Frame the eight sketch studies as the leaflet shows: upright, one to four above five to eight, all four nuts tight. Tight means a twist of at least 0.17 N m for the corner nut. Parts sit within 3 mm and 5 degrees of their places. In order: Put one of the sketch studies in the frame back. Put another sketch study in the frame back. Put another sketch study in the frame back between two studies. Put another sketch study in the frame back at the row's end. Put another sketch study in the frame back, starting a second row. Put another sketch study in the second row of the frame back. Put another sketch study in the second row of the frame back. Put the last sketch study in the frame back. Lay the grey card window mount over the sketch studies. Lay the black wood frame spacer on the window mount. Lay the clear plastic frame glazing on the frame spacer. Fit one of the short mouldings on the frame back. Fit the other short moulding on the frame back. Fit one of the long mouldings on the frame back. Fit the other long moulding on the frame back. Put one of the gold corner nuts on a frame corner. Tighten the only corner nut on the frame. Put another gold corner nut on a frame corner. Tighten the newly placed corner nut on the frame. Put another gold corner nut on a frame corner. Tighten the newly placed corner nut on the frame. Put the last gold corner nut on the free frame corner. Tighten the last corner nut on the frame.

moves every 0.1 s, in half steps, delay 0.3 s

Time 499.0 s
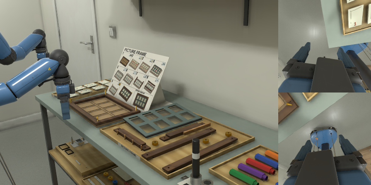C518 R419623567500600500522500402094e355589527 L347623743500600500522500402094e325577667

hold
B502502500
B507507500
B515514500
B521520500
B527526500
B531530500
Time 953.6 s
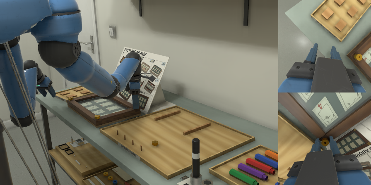C518 R488642629500600500485500599034e465591553 L370639683517582554595500469046e368628581

R500498500500474500500
hold
R500500498
R500500498500500500467
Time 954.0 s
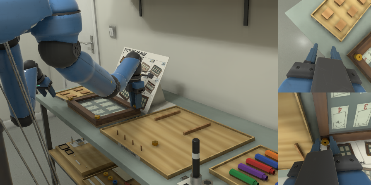C518 R489642629500600500438500578034e465590553 L370639683517582554595500469046e368628581

R500500500
hold
hold
hold
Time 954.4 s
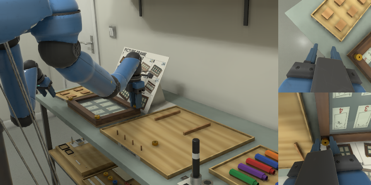C518 R489642629500600500437500578033e465591553 L370639683517582554595500469046e368628581

hold
R502500498500522500500
R502500498500546500500
R502500498500568498500
R500500498500588498500
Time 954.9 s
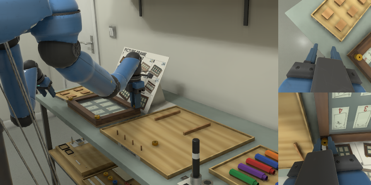C518 R488642629499600500437500578024e465590553 L369639683517582554595500469046e368628581

R502500498500598500500
R502500498500598500500
R502500498500598500500
R502500500500598500500
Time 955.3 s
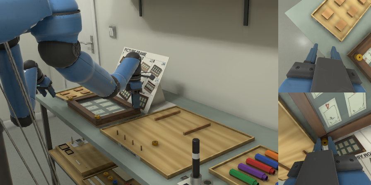C518 R488642629500600500482500598024e465591553 L369639683517582554595500469046e368628581

R502500498500598500500
R502500498500598500500
R502500498500598500500
R502500498500598500500
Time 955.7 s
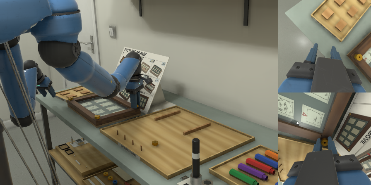C518 R489642629500600500554500584024e465590553 L369639683517582554595500469046e368628581

R502500496498598500500
R502500496500598500500
R500500496500598500500
R500500496498598500500
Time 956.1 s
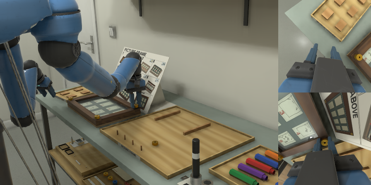C518 R489642629500600501597500526024e465591553 L369639683517582554595500469046e368628581

R500500496498598500500
R500500498500598500500
R500500498500598500500
R498500498500598500500
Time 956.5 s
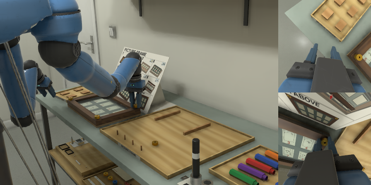C518 R489642629501600500588500453024e465591553 L370639683517582554595500469046e368628581

R498500498500596500500
R498500498500596500500
R498500496500596500500
R498500496500596500500
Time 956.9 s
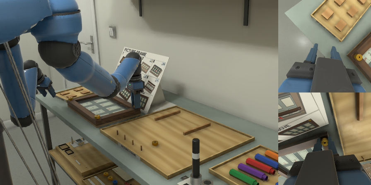C518 R489642629501600500532500405024e465591553 L370639683517582554595500469046e368628581

R498500498500598500500
R498500498500598500500
R498500498500596500500
R498500498500592500500
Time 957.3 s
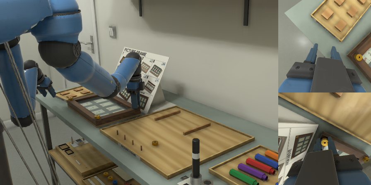C518 R489642629500600499460500409024e465591553 L370639683517582554595500469046e368628581

R498500498500576500500
R498500498500554500500
R498500498500530500500
hold
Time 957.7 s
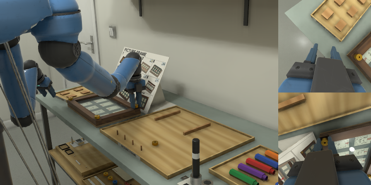C518 R489642629500600499409500459024e465591553 L370639683517582554595500469046e368628581

hold
R498500498500500500515
R498500498500498500509
hold
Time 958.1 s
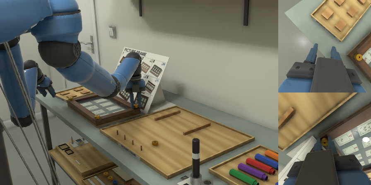C518 R489642629500600499401500485024e465590553 L370639683517582554595500469046e368628581

hold
hold
hold
R500500502500498500500
R500500502500486500500
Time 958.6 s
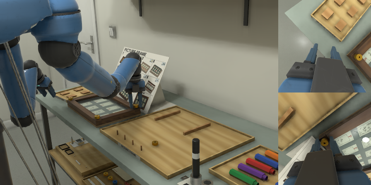C518 R488642628500600499401500484033e465591553 L370639683517582554595500469046e368628581

R500500500502466500500
R500500500502438500500
R502500500500414500500
R502500500498402500500
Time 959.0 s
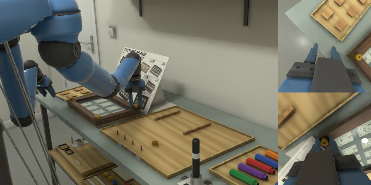C518 R488642629500600499402500480033e465590553 L370639683517582554595500469046e368628581

R500500500500400500500
R500498500500402500500
R500498498500402500500
R500498498500402500500
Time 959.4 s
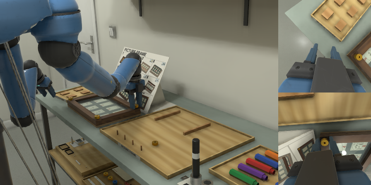C518 R489642629500600499431500428033e465590553 L370639683517582554595500469046e368628581

R500500498500402500500
R500500500500402500500
R500500500500402500500
R500500500498402500500
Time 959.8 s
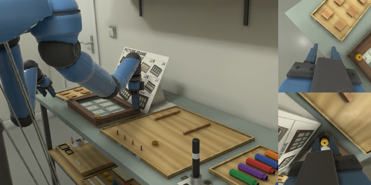C518 R489642629500600500500500400033e465591553 L370639683517582554595500469046e368628581

R498500500498400500500
R498498502500400500500
R500498500500402500500
R500498500500402500500
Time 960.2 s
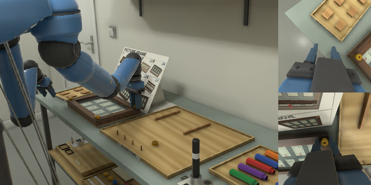C518 R489642629500600500569499427033e465591553 L370639683517582554595500469046e368628581

R500498500500402500500
R500500500500402500500
R500500498500402500500
R500500498500400500500
